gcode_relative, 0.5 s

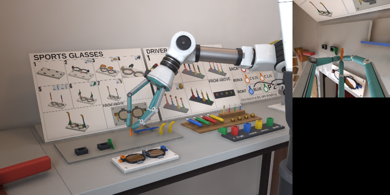R 471 139 65, 3 61 -79, -49 -68 -55, 5, tips 0 -9 199, 8 5 200, -8 5 198. Camera -278 584 369, 81 -54 -24, -55 -83 0

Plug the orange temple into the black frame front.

G91 G1 X-35.5 Y31.4 Z4.0 A-3.3 B-21.6 C27.2 S0.0
M100 (thumb) 0.0 0.6 -0.9
